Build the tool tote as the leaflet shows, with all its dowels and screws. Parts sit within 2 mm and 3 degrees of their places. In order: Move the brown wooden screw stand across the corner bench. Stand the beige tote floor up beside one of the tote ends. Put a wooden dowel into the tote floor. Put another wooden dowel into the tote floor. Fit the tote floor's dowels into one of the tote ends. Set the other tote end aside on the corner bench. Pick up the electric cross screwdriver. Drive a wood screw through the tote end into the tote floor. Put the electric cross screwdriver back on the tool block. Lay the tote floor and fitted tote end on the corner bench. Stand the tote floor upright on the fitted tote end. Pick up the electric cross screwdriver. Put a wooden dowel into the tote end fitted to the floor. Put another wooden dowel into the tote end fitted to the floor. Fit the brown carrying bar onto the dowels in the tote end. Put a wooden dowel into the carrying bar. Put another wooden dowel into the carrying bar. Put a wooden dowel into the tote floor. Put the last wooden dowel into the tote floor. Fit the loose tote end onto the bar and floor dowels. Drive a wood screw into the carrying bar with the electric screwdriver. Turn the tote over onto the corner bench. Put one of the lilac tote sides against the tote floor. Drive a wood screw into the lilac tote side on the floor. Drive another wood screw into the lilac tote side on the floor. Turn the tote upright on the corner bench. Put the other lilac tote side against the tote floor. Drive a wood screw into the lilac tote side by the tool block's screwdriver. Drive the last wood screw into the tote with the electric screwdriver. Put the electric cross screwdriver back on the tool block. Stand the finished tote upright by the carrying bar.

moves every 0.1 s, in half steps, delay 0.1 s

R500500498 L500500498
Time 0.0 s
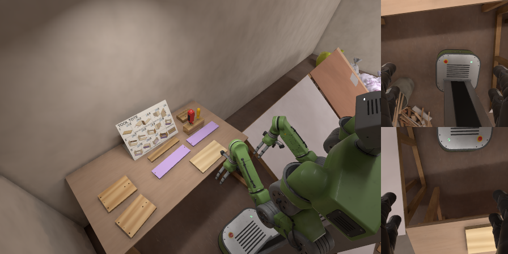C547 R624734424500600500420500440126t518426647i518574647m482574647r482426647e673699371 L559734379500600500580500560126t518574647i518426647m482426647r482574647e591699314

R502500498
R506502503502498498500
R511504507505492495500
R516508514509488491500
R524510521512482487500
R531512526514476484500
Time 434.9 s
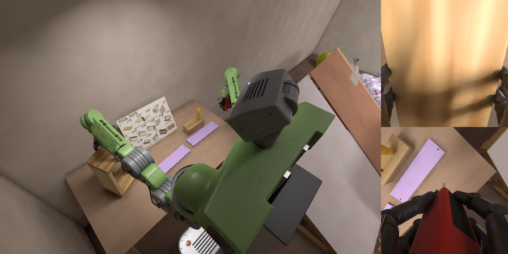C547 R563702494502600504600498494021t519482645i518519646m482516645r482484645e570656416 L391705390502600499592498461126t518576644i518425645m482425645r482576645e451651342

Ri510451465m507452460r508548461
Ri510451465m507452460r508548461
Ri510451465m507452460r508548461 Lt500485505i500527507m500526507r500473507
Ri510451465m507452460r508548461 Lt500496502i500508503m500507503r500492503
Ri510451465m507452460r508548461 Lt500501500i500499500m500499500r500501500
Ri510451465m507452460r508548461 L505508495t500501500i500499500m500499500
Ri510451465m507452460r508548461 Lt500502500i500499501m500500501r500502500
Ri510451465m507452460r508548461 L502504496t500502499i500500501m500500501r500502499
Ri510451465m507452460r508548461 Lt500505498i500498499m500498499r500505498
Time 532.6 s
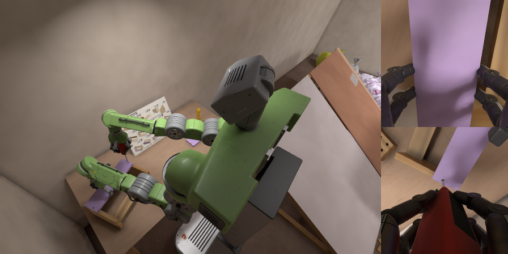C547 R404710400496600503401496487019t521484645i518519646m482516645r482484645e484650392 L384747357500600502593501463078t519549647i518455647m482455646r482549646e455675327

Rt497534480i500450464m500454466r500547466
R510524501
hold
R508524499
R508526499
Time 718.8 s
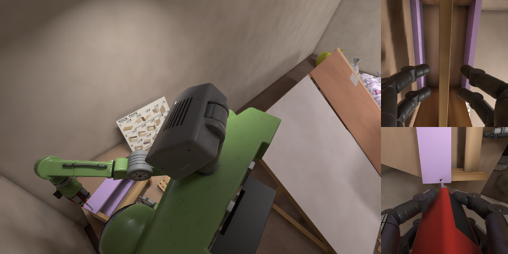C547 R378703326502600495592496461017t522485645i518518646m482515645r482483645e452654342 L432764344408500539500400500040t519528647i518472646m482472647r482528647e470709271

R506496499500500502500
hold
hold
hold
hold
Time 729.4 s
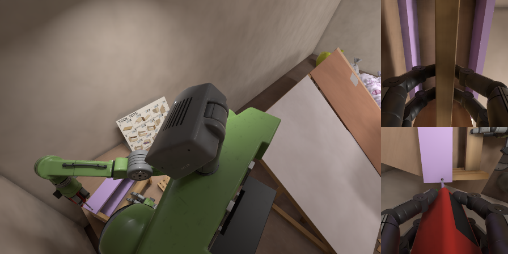C547 R378703326501600495592497461017t523485644i518518646m482515645r482483645e452654342 L417764351408500540500400500011t519513646i518487645m482487646r482514646e471709274

R508496499
R508496499
hold
R508496499
hold
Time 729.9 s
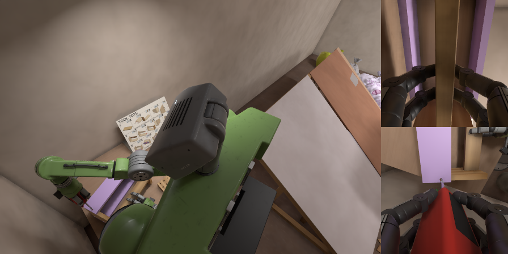C547 R379703326501600495592497461017t523485644i518518646m482515645r482483645e453655342 L417764351408500540500400500011t519513646i518487645m482487646r482514646e471709274

R508498499
hold
hold
hold
hold
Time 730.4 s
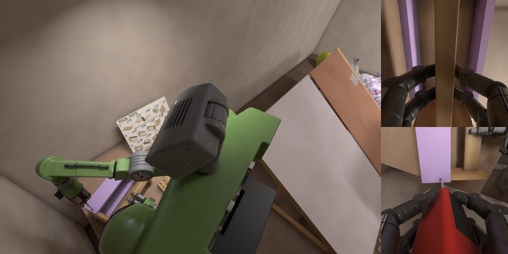C547 R379703326501600495592497461017t523485644i518518646m482515645r482483645e454655341 L417764351408500540500400500011t519513646i518487645m482487646r482514646e471709274

R506498501
hold
R508496501
hold
hold
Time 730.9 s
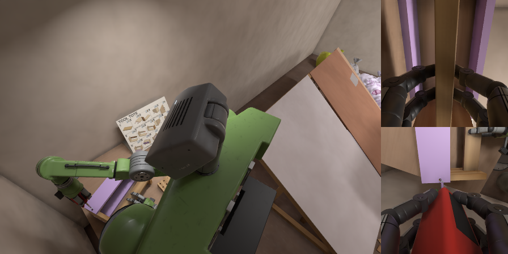C547 R380703326501600495592497461017t523485644i518518646m482515645r482483645e454655342 L417764351408500540500400500011t519513645i518487645m482487646r482513646e471709274

hold
hold
hold
R506496499
hold
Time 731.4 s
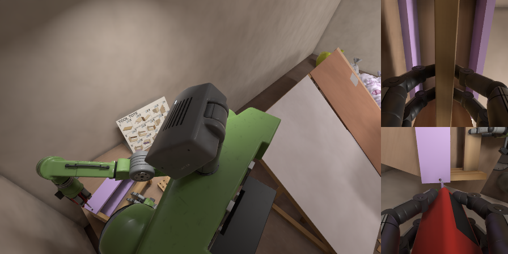C547 R380703326501600495592497461017t523485644i518518646m482515645r482483645e454655342 L417764351408500540500400500011t519513645i518487645m482487646r482513646e471709274

hold
hold
hold
R504498500
R502498500
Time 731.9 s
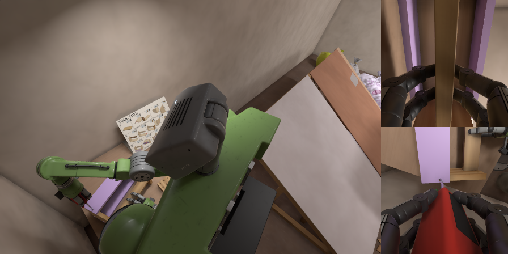C547 R380703326501600495592497461017t523485644i518518646m482515645r482483645e454656341 L417764351408500540500400500011t519513645i518487645m482487646r482513646e471709274

R500498502
R500498502
R500498502
R500498502
R500498502
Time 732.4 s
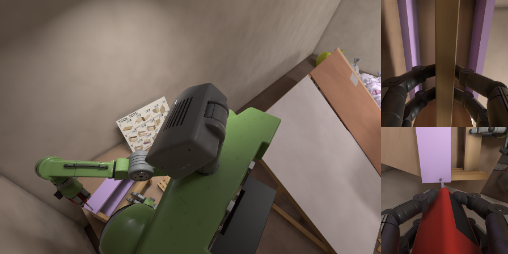C547 R379703326501600495592497461017t523485644i518518646m482515645r482483645e453655341 L417764351408500540500400500011t519513645i518487645m482487646r482514646e471709274

R500498502
hold
hold
hold
hold
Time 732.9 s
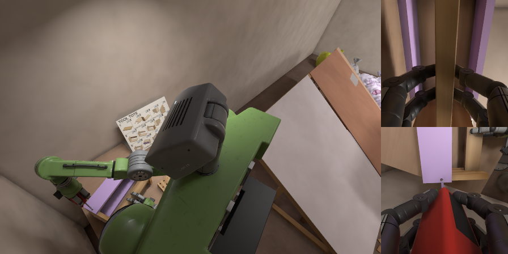C547 R378704326501600495592497461017t523485644i518518646m482515645r482483645e453654342 L417764351408500540500400500011t519513645i518487645m482487646r482514646e471709274

R506496501
R508496499
R508496499
R508494497
R510494499
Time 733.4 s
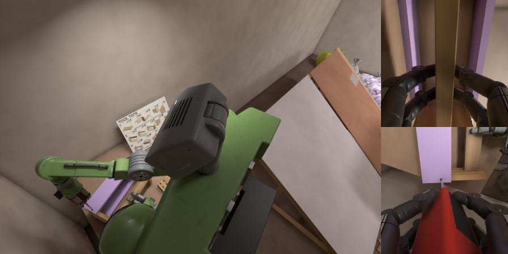C547 R379703326501600495592497461017t523485644i518518646m482515645r482483645e453655342 L417764351408500540500400500011t519513645i518487645m482487646r482513646e471709274

R510494499
R510496499
R508496497
hold
R506498501
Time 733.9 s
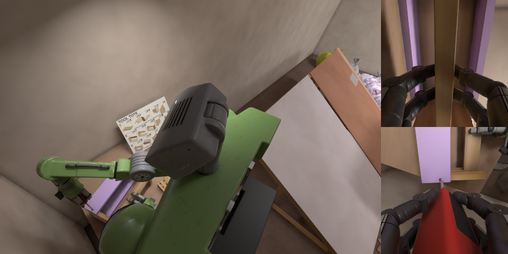C547 R380703325501600495592498461017t523485644i518518646m482515645r482483645e454656341 L417764351408500540500400500011t519513645i518487645m482487646r482513646e471709274

R506498501
R506500501
R506502501
R506502501
R506502501
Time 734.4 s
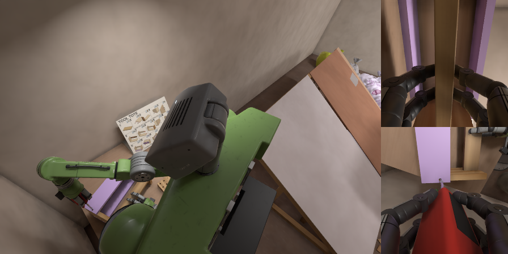C547 R380703325500600495592498461017t523485644i518518646m482515645r482483645e455656341 L417764351408500540500400500011t519513645i518487645m482487646r482513646e471709274

R506504501
hold
hold
R504504500
R502504502
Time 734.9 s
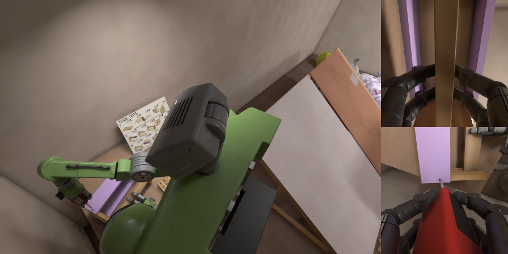C547 R380704325500600495592498461017t523485644i518518646m482515645r482483645e455656341 L417764351408500540500400500011t519513645i518487645m482487646r482513646e471709274

R500504502
R500504502
R500504502
R500504502
R500504500
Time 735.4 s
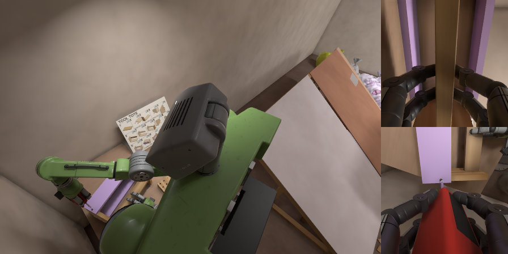C547 R379704326501600495592497461017t523485644i518518646m482515645r482483645e453655341 L417764351408500540500400500011t519513645i518487645m482487646r482513646e471709274

R500504500
hold
Lt499465478m500548461
R504504502
hold
